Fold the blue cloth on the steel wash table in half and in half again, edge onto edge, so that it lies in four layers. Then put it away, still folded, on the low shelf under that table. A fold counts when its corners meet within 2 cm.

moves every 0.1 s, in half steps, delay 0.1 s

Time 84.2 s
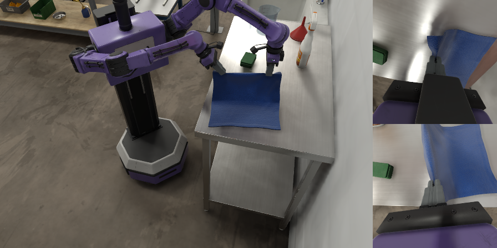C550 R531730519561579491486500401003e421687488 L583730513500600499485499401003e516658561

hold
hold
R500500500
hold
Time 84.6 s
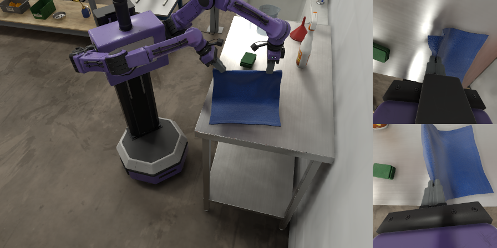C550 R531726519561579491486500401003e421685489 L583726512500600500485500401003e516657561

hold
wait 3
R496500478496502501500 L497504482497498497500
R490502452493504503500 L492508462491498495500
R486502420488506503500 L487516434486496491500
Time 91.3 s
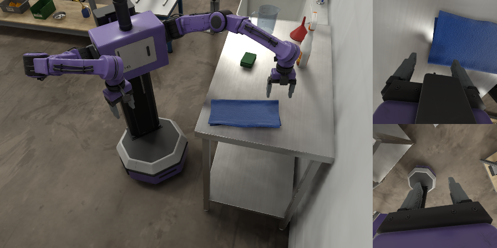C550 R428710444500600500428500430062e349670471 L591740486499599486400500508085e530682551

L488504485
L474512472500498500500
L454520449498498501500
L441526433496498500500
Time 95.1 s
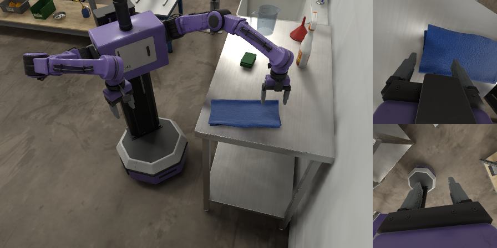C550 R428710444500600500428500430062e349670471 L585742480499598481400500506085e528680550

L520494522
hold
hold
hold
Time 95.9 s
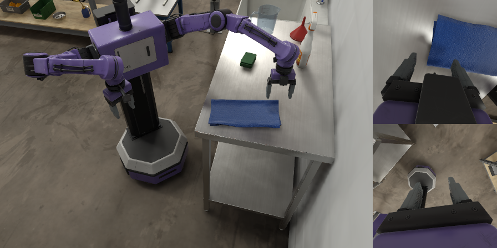C550 R428710444500600500428500430062e350670471 L590740485499599483400500507085e530681552

L489532487503502501466
L483554479
L479566474504500500489
L480566476504502499500
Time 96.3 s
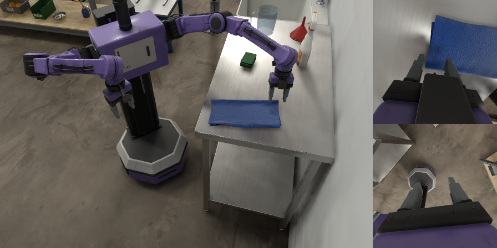C550 R428710444500600500428500430062e350670471 L589745483498599484400500508051e530683550

L484556481504502499500
L492542490
L496536495
L499532498
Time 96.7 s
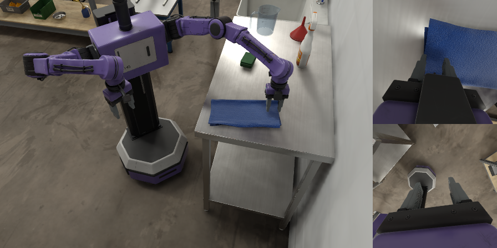C550 R428710444500600500428500430062e350670471 L586755479499599486400500509040e529687546

L499528498
L500518500
hold
hold
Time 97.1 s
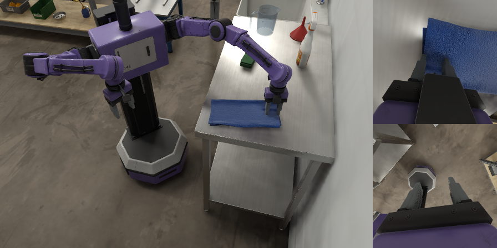C550 R428710444500600500428500430062e350670471 L586761479499599486400500509040e529689545

hold
L500506500500500500490
hold
hold
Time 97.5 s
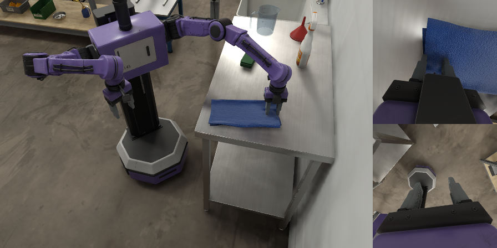C550 R427710444500600500428500430062e350670471 L586761479499599486400500509030e529689546

hold
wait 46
L500506500501500502490
hold
hold
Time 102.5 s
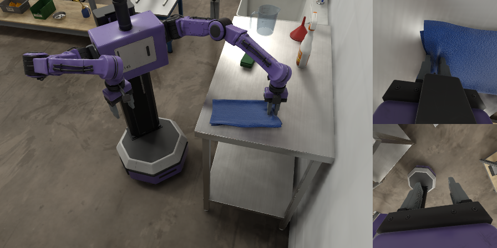C550 R427710444500600500428500430062e350670471 L586761479499599486400500509020e529689546

hold
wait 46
L500506500500500500490
hold
hold
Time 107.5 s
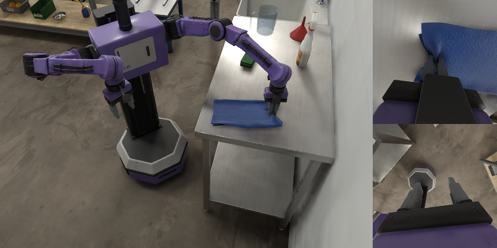C550 R427710444500600500428500430062e350670471 L585760479499599486400500509012e529689546

hold
L502508499500500500494
L502508499500500500494
L500506500
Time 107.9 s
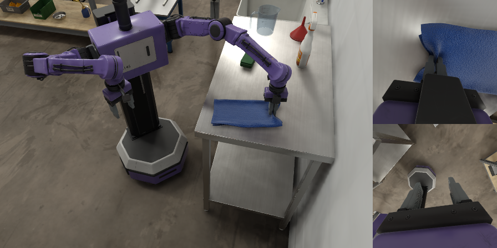C550 R427710444500600500428500430062e350670471 L585760479499599486400501509008e529689546

L496492501
L492472501
L484454502
L475436503
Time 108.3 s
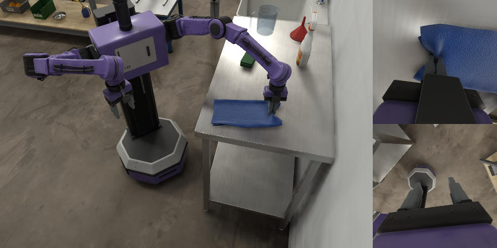C550 R428710444500600500428500430062e350670471 L585758479499599486400500509008e529687546

L465422505
L458412503
L457410504
L457414504
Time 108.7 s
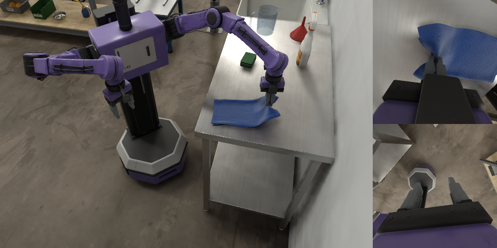C550 R428710444500600500428500430062e350670471 L579745479500599486400501509008e525676550

L463428504
L471446503
L484470502
hold
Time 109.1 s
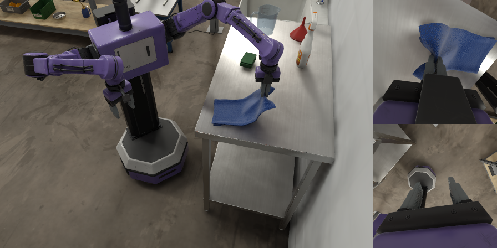C550 R428710444500600500428500430062e350670471 L572731480500599486400501509008e521667553

L500498500501500502500
hold
hold
hold
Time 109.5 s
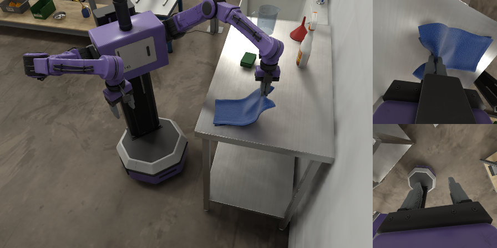C550 R428710444500600500428500430062e350670471 L572730480499599486400500509008e521667554

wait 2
L479504502501500502500
L457508504500500506500
L428512507502500510500
L407516509501502513500
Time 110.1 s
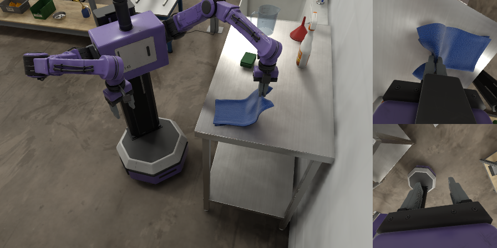C550 R428710444500600500428500430062e350670471 L570731480498599486400499509008e520665555

L394524509501502514500
L392532510502502516500
L401544511502502516500
L411552509501502514500
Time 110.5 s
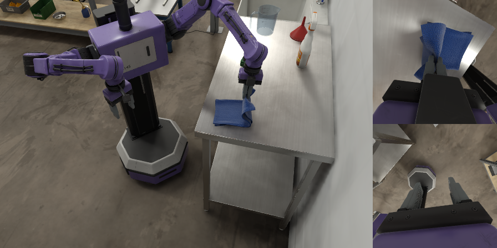C550 R428710444500600500428500430062e350670471 L550735482489599487401491510008e516658559

L430558508
L445560507500502506500
L458558503
L465552503501500504500
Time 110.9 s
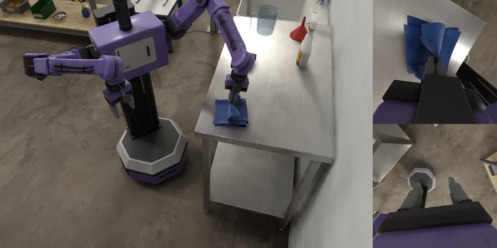C550 R428710444500600500428500430062e350670471 L538744483484598488402485510008e514657560

L473546502
L477536502
L488522503
L494510502
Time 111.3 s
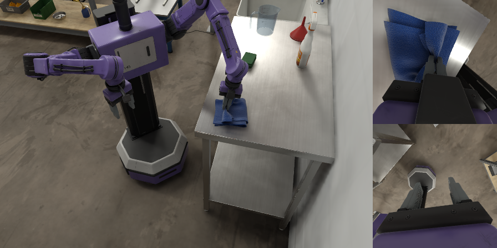C550 R428710444500600500428500430062e350670471 L531754484482598488402483510008e514658557

hold
hold
L500500500500500500540
L498500501500500500540
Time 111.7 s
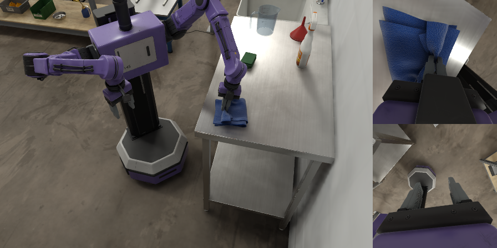C550 R428710444500600500428500430062e350670471 L530756484482598488402483510008e514658557

L500500500500500500524
hold
L500498500
L498484501
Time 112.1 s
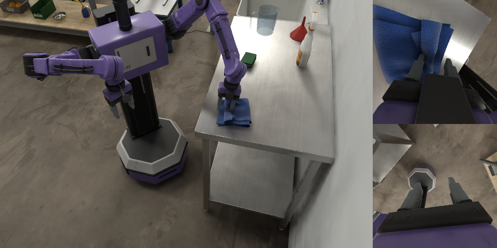C550 R428710444500600500428500430062e350670471 L530756484482598488402483510049e514658557

L498466501
L498440501
L503422503500500500518
L529422512505500491500
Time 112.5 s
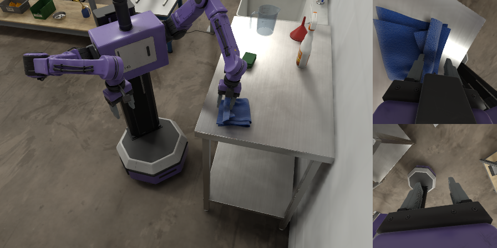C550 R428710444500600500428500430062e350670471 L530750484482598488402483510049e513656559

L558436522511502483525
L581456526515502477500
L584472527515502479507
L569484522514500482500
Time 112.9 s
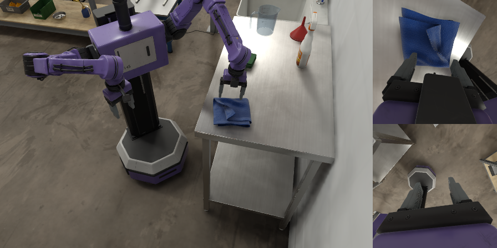C550 R428710444500600500428500430062e350670471 L536738487488599492401489510083e510653561

L550490517509500486500
L527494509505500491500
hold
hold
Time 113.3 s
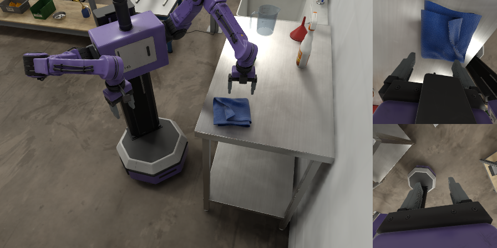C550 R428710444500600500428500430062e350670471 L549735490499600499401499510090e509653560

hold
hold
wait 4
L488508485501500504500
L474516467501498508500
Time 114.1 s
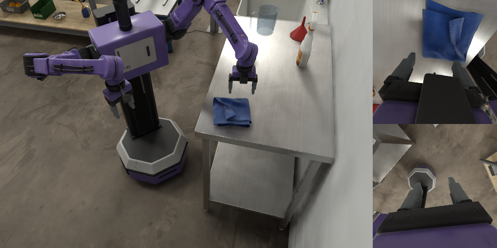C550 R428710444500600500428500430062e350670471 L549735490500600500401500510090e509654559

L458528441502494516500
L448534428502492521500
L446542429500492522500
L455546440498494518500
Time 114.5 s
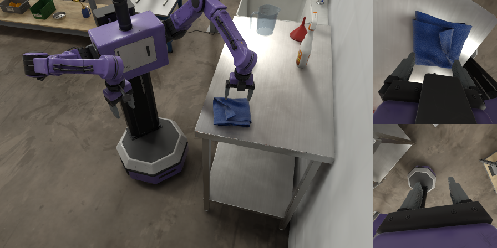C550 R428710444500600500428500430062e350670471 L544738484493600501401493508090e510659552

L468552463500496511500
L480554482
L479550495499500503500
L472538500
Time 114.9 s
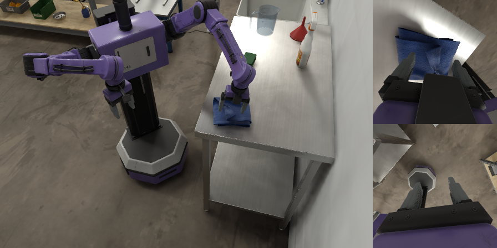C550 R428710444500600500428500430062e350670471 L536747474483599501402483504090e512666544

L462524502
L454510503
L449504503
L448502503
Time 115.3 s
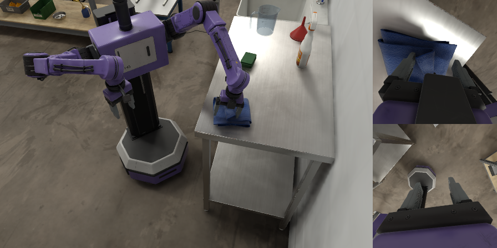C550 R428710444500600500428500430062e350670471 L531754474482598501402482505090e510665544

L448502503
L448498503
L448496503
L449490503
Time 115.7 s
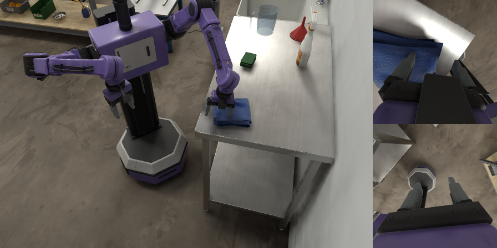C550 R428710444500600500428500430062e350670471 L520755474483598501402483505090e506662544

L451478502
L456464502
L474442504
L497428510501500497500
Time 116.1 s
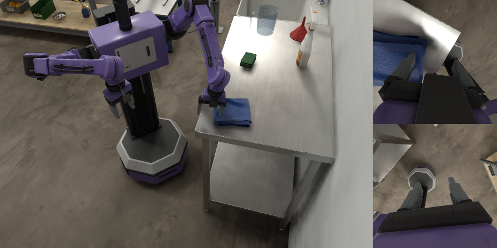C550 R428710444500600500428500430062e350670471 L511751474483598501402483505090e501658546

L534430527499500492500
L565446550500500485500
L581464565499500481500
L582476567500500478500
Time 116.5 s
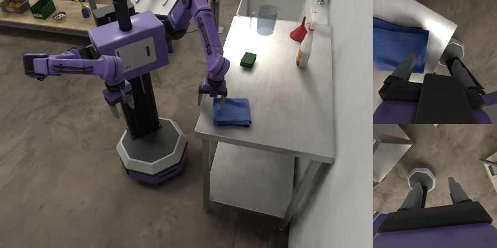C550 R428710444500600500428500430062e350670471 L515739479488599500401488505090e499652553

L567484555500500483500
L550490540501500487500
L528496521
hold
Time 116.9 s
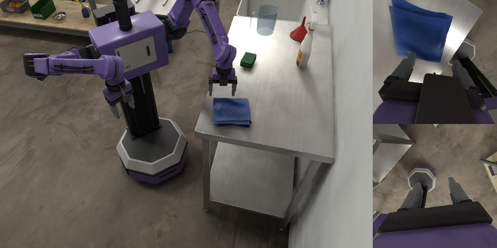C550 R428710444500600500428500430062e350670471 L527735489497600499400498505090e499648561

hold
hold
L495510498500500494495
L490520495499500487485
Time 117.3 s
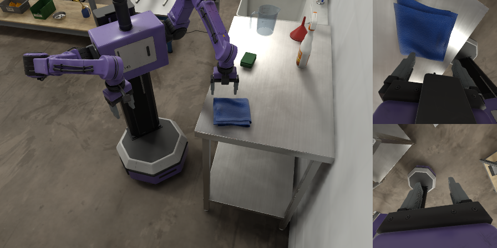C550 R428710444500600500428500430062e350670471 L529735490500600500400500505090e499647561

L483536489500500478500
L477546485498500473489
L474554482498500467500
L474556484498500467496
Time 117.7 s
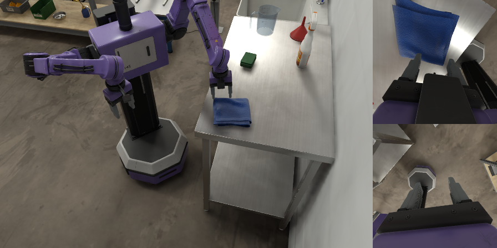C550 R428710444500600500428500430062e350670471 L527740489509600500400509505064e492647557

L480550486498500473500
L487544490499502481500
L496542495500502489500
L500544500500500496500e498516477
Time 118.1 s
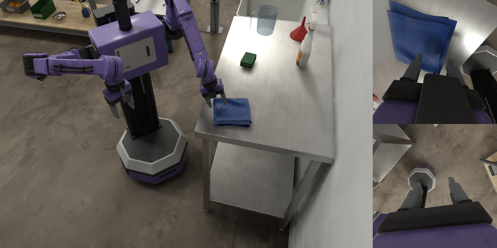C550 R427710444500600500428500430062e350670471 L523750486529596499404529504060e480649549

L503542501e515514483
L504536499e521512488
L513522499
L519510499
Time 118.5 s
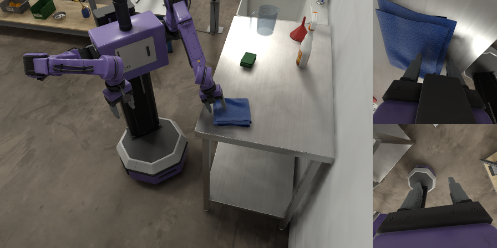C550 R428710444500600500428500430062e350670471 L523757486531595499405531505060e481652545

L525500499
L525500499499500498500
L522496500498500494500
L513492499499500492500
